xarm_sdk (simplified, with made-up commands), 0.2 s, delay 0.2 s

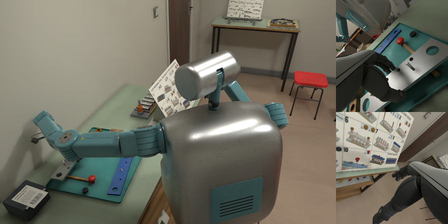R 516 -180 150, 0 0 -100, 100 0 0, 96, tips 15 -12 123, 21 106 124, 4 106 125. L 387 564 53, 0 0 -100, 48 88 0, 52, tips 15 -10 124, 25 -77 125, 7 -77 125. Base. Camera -574 316 898, 80 -19 -57, -25 -97 -3
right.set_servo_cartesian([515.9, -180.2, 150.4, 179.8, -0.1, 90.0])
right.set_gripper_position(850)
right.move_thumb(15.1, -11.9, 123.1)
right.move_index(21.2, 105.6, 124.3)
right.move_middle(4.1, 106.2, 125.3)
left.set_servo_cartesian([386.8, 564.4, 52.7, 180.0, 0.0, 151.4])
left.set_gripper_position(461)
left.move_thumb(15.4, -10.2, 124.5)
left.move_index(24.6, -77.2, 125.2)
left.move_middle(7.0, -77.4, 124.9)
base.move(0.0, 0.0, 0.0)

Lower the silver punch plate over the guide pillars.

right.set_servo_cartesian([515.7, -180.6, 150.2, 179.8, -0.2, 90.0])
left.set_servo_cartesian([386.9, 564.5, 67.1, 179.9, 0.0, 151.4])
left.set_gripper_position(330)
left.move_thumb(17.2, -39.4, 119.2)
left.move_index(23.0, -61.8, 122.2)
left.move_middle(6.3, -62.9, 120.8)
